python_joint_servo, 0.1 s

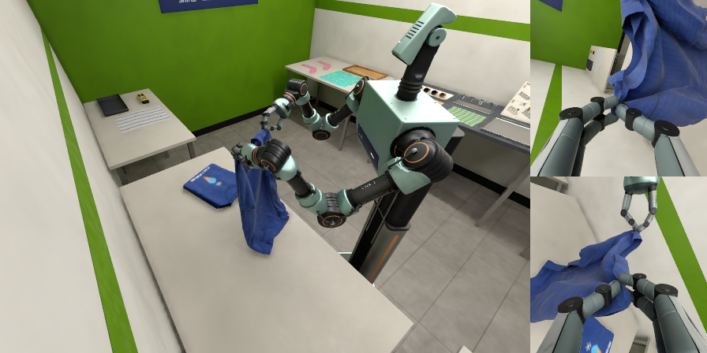R joints 21 25 135 61 -87 23, 502 -125 1369, 59 66 -47, 64 -2 77, 0, tips 0 -5 142, 12 7 144, -12 8 144. L joints 38 -5 109 39 -100 -13, 607 68 1367, 51 -68 -52, -51 25 -82, 0, tips 0 4 141, 12 -8 145, -12 -6 144. Torso joints 930. Base. Camera 522 769 1895, -1 -75 -67, -100 2 0
right.servo_j([0.372, 0.432, 2.352, 1.060, -1.525, 0.396])
right.gripper.move(0.000)
right.move_thumb(0.000, -0.005, 0.142)
right.move_index(0.012, 0.007, 0.144)
right.move_middle(-0.012, 0.008, 0.144)
left.servo_j([0.659, -0.079, 1.900, 0.679, -1.750, -0.227])
left.gripper.move(0.000)
left.move_thumb(0.000, 0.004, 0.141)
left.move_index(0.012, -0.008, 0.145)
left.move_middle(-0.012, -0.006, 0.144)
torso.move(0.930)
base.move(0.000, 0.000, 0.000)

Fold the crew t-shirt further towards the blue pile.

right.servo_j([0.363, 0.486, 2.336, 1.098, -1.476, 0.398])
right.move_thumb(0.000, 0.015, 0.129)
right.move_index(0.012, -0.011, 0.136)
right.move_middle(-0.012, -0.009, 0.136)
left.servo_j([0.665, -0.109, 1.888, 0.644, -1.755, -0.241])
left.move_thumb(0.000, -0.015, 0.129)
left.move_index(0.012, 0.011, 0.136)
left.move_middle(-0.012, 0.010, 0.136)
base.move(0.015, -0.035, -0.030)
